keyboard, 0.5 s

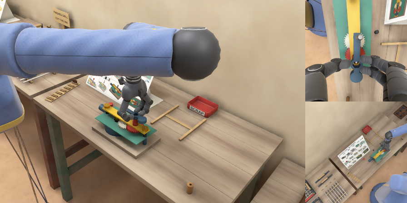R -43 751 998, 4 100 3, 73 -5 68, 20, tips 0 -24 159, 15 18 160, -15 20 160. Base. Camera 889, 2 56 83, 100 -4 0

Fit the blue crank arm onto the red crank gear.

> d1 f6 s1 x15
